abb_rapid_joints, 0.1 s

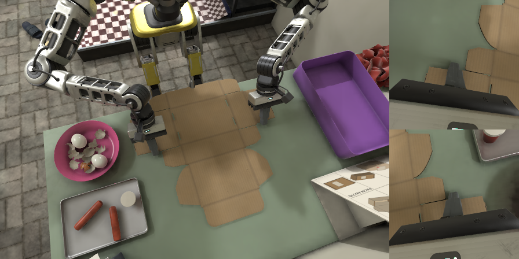R joints 58 45 -69 110 40 -79 61, 519 -178 816, 55 0 -84, 0 -100 0, 0. L joints 68 55 -81 110 46 -68 62, 519 232 817, 55 0 -84, 0 -100 0, 0. Torso joints 330. Base. Camera 717 -128 1498, -32 14 -94, 29 96 4
T_ROB_R: MoveAbsJ [58.4,44.6,-68.8,109.6,40.0,-78.5,61.4], vmax, fine, tool0;
T_ROB_R: g_MoveTo 0.0;
T_ROB_L: MoveAbsJ [68.4,55.0,-81.3,110.5,46.3,-68.3,61.9], vmax, fine, tool0;
T_ROB_L: g_MoveTo 0.0;
Set_torso [329.5];
Set_base [0.0,0.0,0.0];

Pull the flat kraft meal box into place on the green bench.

T_ROB_R: MoveAbsJ [58.3,44.7,-68.9,109.7,39.9,-78.4,61.3], vmax, fine, tool0;
T_ROB_L: MoveAbsJ [68.2,55.3,-81.3,110.8,46.3,-68.2,61.9], vmax, fine, tool0;
Set_base [-0.1,0.0,0.0];
